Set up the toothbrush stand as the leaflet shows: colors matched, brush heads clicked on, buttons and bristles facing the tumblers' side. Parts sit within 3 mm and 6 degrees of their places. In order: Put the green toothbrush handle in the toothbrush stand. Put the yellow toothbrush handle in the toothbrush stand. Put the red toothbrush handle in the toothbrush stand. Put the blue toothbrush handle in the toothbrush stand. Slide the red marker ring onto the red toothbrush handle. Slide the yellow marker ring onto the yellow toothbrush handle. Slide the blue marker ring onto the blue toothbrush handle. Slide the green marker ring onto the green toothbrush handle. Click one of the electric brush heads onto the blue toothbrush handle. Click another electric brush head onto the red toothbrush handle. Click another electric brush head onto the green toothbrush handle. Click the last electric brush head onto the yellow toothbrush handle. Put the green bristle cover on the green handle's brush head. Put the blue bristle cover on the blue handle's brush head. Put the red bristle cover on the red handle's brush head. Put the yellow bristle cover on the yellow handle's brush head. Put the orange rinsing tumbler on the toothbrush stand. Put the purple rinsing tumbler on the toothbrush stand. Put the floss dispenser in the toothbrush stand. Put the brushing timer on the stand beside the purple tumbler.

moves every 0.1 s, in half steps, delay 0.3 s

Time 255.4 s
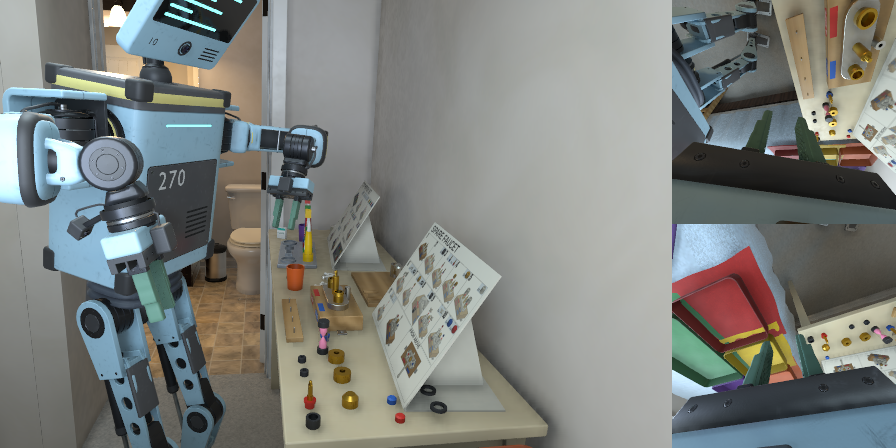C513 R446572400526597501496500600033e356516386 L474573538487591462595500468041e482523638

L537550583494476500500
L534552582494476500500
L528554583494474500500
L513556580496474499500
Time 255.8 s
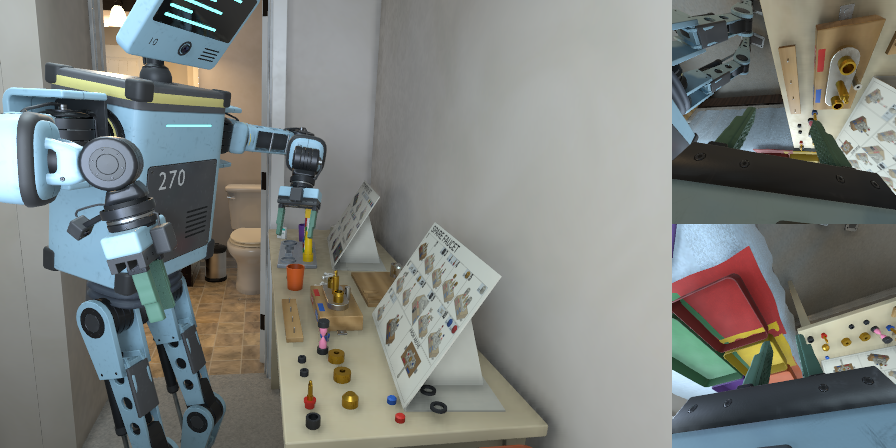C513 R446572400526597501496500600033e355516386 L480582552492590458598500481076e470524650

L496558575496474499500
L477562566496476499500
L465562555496478499500
L467552536496486499500
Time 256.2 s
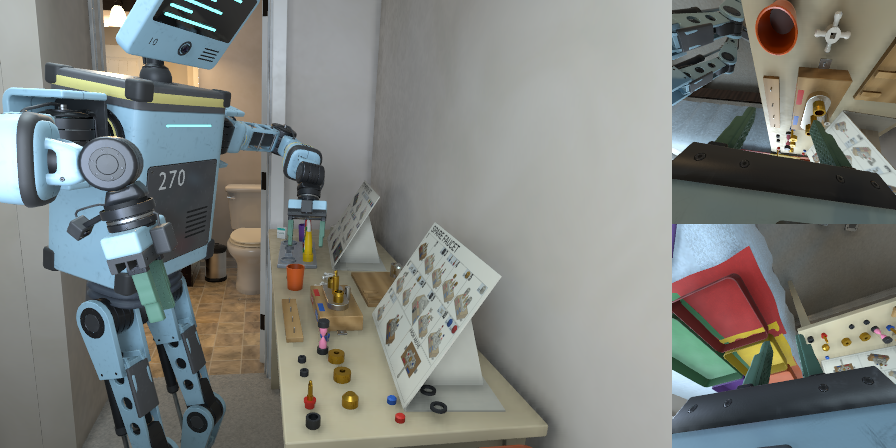C513 R446572400526597501496500600033e355516386 L485595571501588453600500502076e450521663

L479542519498494501500
L492524509
hold
hold
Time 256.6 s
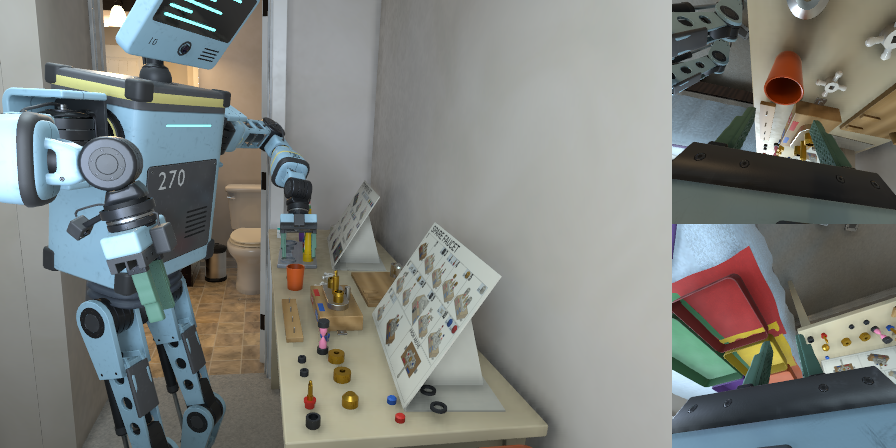C513 R446572400526597501496500600033e355516386 L479607581508586450599500515076e443519666

hold
hold
L498514501
L496528501
L496534501
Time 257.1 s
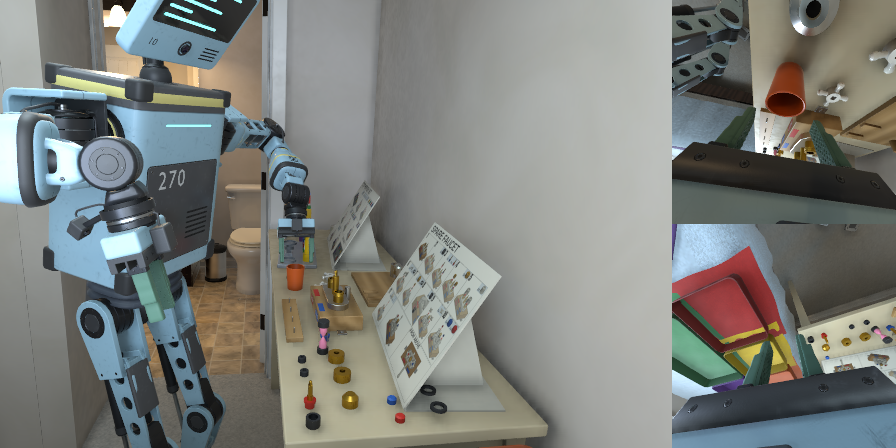C513 R446572400526597501496500600033e355516386 L479609582508587451599500516076e444519666

L500530500
L500526500
L500520500
L500512500
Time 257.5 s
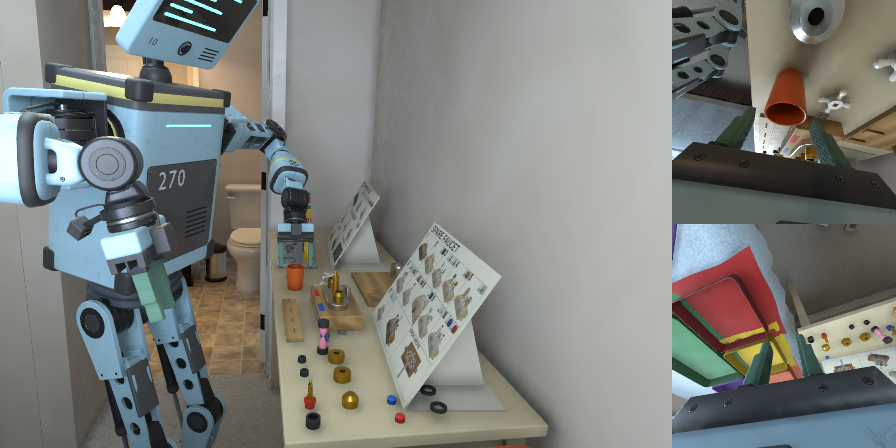C513 R446572400526597501496500600033e356517386 L478614582508586450599500515076e446521665

hold
hold
L500500500500500500460
L500500500500500500460
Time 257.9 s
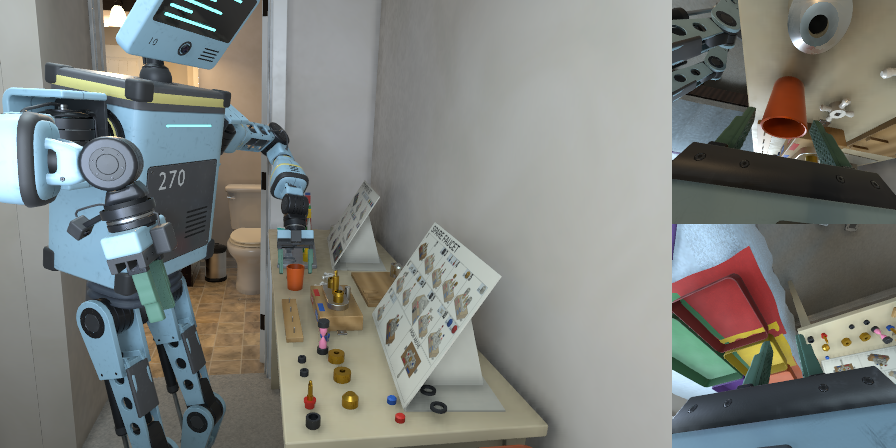C513 R446572400526597501496500600033e355516386 L478618582508586450599500515076e448523664

L500500500500500500460
L500500500500500500460
L500500500500500500490
L500500500500500500490
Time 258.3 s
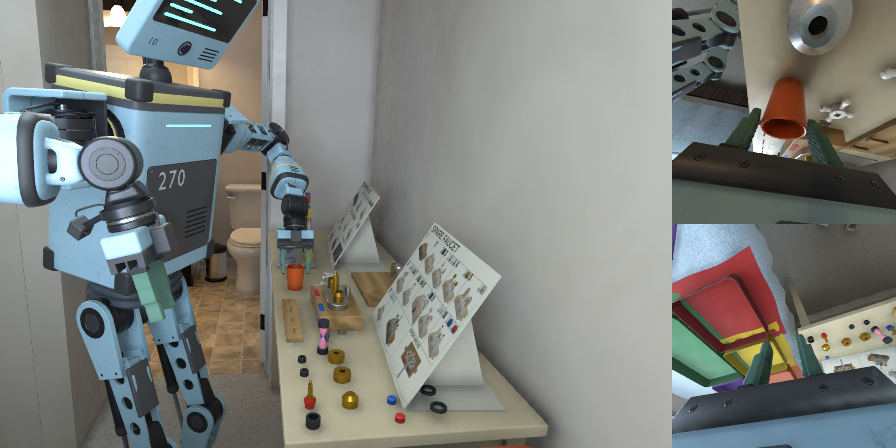C513 R446572400526597501496500600033e355516386 L478618582508586450599500516056e448523664

L500500500500500500490
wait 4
L500476500
L505450503
L514422506
L522406510500500500500
L526398511e452474515
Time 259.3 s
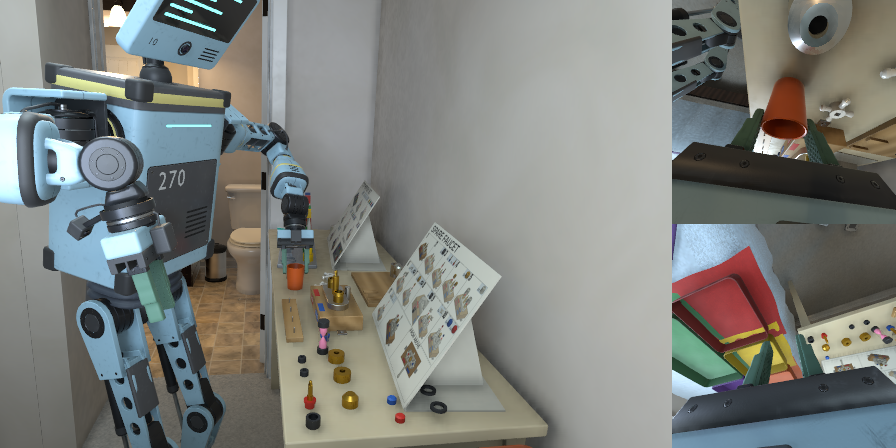C513 R446572400526597501496500600033e355517386 L478616582508587450599500516055e447522664

L526396511
L528394510
L527396512
L527396519
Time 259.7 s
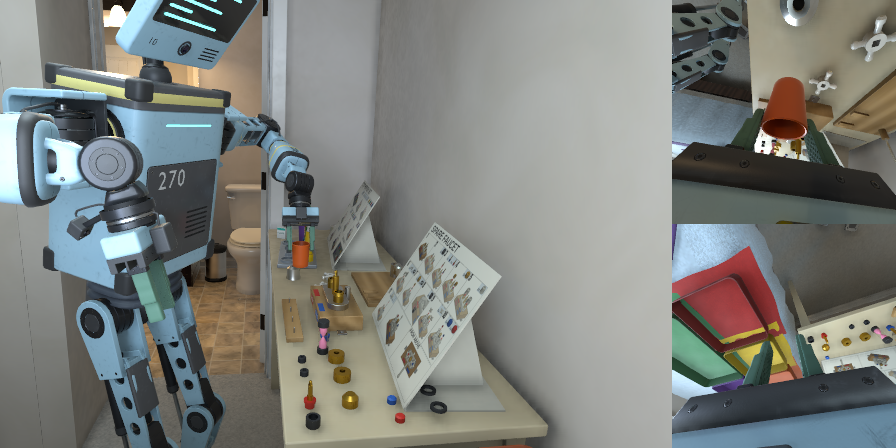C513 R446572400526597501496500600033e355516386 L483594584508587451599500516055e436514668

L524404530500498500500
L516426545500486500500
L509450560500472500500e437494505
L501476575500464500500e418492505
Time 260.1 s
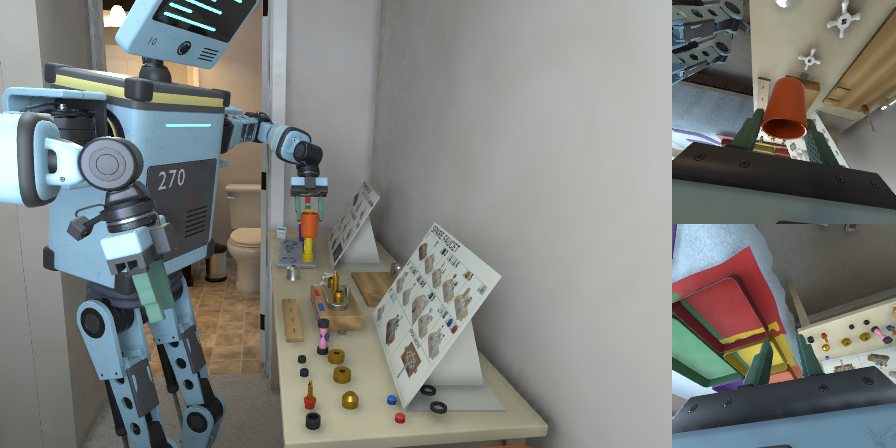C513 R446572400526597501496500600033e356516386 L489572588508587451599500516055e430512669

L490492583500462500500e410488499
L485498586500462500500
L480502584500462500500
L479500580500464500500
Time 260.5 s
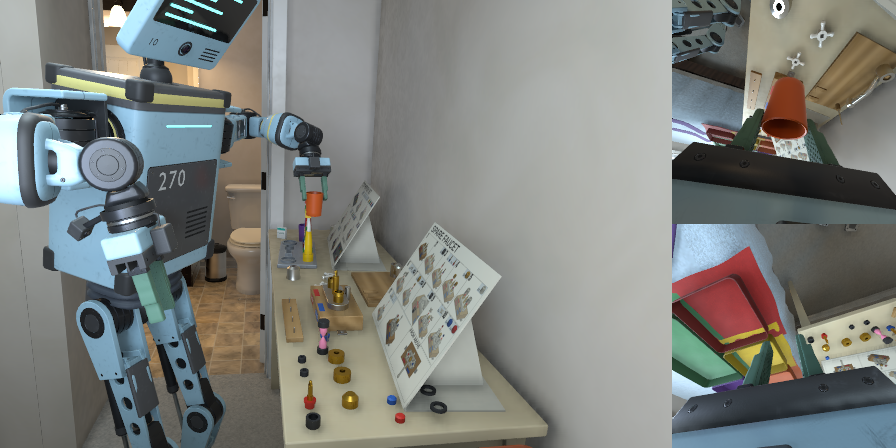C513 R446572400526597501496500600033e355517386 L490563602518587453593500536055e413509670

L475500575500464500500
L474502569500462500500
L470502566500462500500e430494476
L468502565502464499500e433496473
